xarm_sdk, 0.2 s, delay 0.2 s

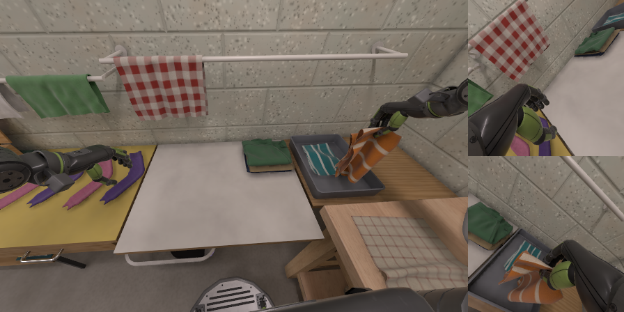R 442 -519 282, 5 0 -100, 100 -8 5, 0, tips 17 43 122, 21 59 126, 4 58 125, -12 52 122, -28 54 109. L 449 288 213, 19 -9 -98, -87 45 -21, 46, tips 14 -17 124, 21 -77 125, 4 -77 126, -13 -78 122, -28 -80 109. Base. Head -8 45. Camera 102 -12 588, 70 -10 -71, -14 -99 0
right.set_servo_cartesian([441.6, -519.1, 281.9, 176.9, -0.3, 85.2])
right.set_gripper_position(0)
right.move_thumb(17.1, 43.4, 122.2)
right.move_index(21.1, 58.6, 125.9)
right.move_middle(3.7, 58.1, 125.4)
right.move_ring(-12.1, 51.5, 121.9)
right.move_little(-27.9, 53.5, 109.4)
left.set_servo_cartesian([448.9, 287.8, 213.1, -168.1, 0.4, -117.5])
left.set_gripper_position(404)
left.move_thumb(14.5, -16.5, 124.1)
left.move_index(21.2, -77.1, 125.3)
left.move_middle(3.8, -77.2, 125.6)
left.move_ring(-12.6, -77.7, 121.5)
left.move_little(-27.6, -80.1, 109.5)
base.move(0.0, 0.0, 0.0)
head.move(-8.0, 45.0)

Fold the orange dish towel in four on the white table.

right.set_servo_cartesian([446.3, -523.0, 273.9, 181.7, -0.4, 85.4])
right.move_thumb(18.1, 59.4, 115.1)
right.move_index(20.2, 44.7, 120.7)
right.move_middle(4.2, 51.7, 122.6)
right.move_ring(-12.0, 51.5, 122.0)
left.set_servo_cartesian([448.8, 287.8, 213.2, -168.0, 0.3, -117.5])
left.move_thumb(14.7, -17.0, 124.2)
left.move_index(21.1, -77.2, 125.3)
left.move_middle(4.5, -77.1, 125.6)
left.move_ring(-12.6, -77.4, 121.6)
left.move_little(-27.5, -79.9, 108.7)
base.move(0.0, 0.1, 0.0)
head.move(-8.1, 45.0)
